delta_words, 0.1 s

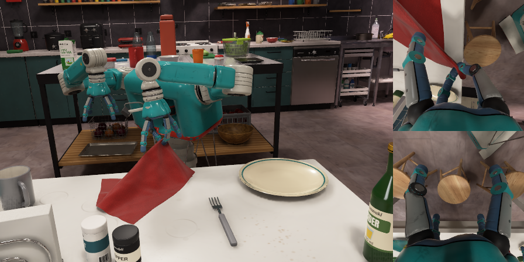R -375 324 1242, 0 100 0, 78 0 -62, 126, tips 0 -73 123, 72 0 123, 0 72 123, -72 0 123. L -112 334 941, 15 98 -11, -76 18 62, 0, tips 0 5 124, 76 0 122, 0 -6 122, -75 0 122. Camera 426, -1 31 95, 100 3 0

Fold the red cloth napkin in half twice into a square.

R right 0 L left 18 down 28 away 22 tipnear 2 ccw 6 tipright 2t500467469i501500500m500540456r500500500
